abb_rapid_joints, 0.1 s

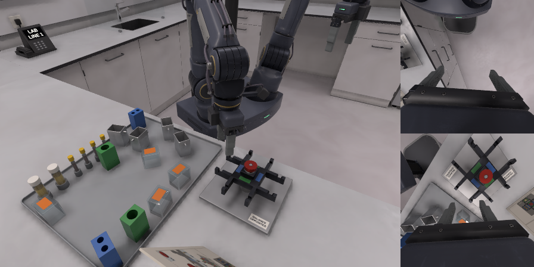R joints -66 14 -92 107 -4 64 88, 355 -358 1057, 1 0 -100, 93 -37 1, 58. L joints -45 7 -13 86 -15 98 32, 355 125 1226, 0 0 -100, 0 100 0, 110. Torso joints 530. Base. Camera 706 -691 1471, -64 46 -62, 60 80 -2
T_ROB_R: MoveAbsJ [-65.6,14.1,-91.8,107.3,-4.4,63.9,88.3], vmax, fine, tool0;
T_ROB_R: g_MoveTo 57.6;
T_ROB_L: MoveAbsJ [-45.0,7.5,-12.8,85.5,-15.3,98.0,31.5], vmax, fine, tool0;
T_ROB_L: g_MoveTo 110.0;
Set_torso [530.0];
Set_base [0.0,0.0,0.0];

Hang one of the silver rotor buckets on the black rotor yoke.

T_ROB_R: MoveAbsJ [-78.4,15.6,-111.5,112.1,-2.7,63.0,74.0], vmax, fine, tool0;
T_ROB_L: MoveAbsJ [-45.0,7.5,-12.8,85.5,-15.3,97.9,31.5], vmax, fine, tool0;
Set_base [0.1,0.0,0.0];
